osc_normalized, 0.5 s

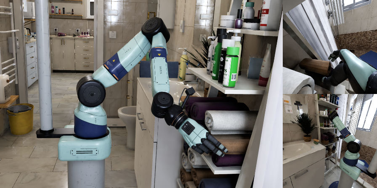R 462 -359 71, 80 2 -60, 3 -100 0, 66, tips 15 6 124, 24 87 125, 6 87 126, -10 40 66, -22 39 59. Camera 84 -1227 472, 12 96 -25, 99 -12 4

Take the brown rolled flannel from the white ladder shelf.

[0.111, 0.002, -0.010, 0.000, 0.000, 0.000, -0.38, 0.000, 0.000, 0.000, 0.000, 0.000, 0.000, 0.000, 0.000, 0.000, 0.000, 0.000, 0.000, 0.000, 0.000, 0.000]
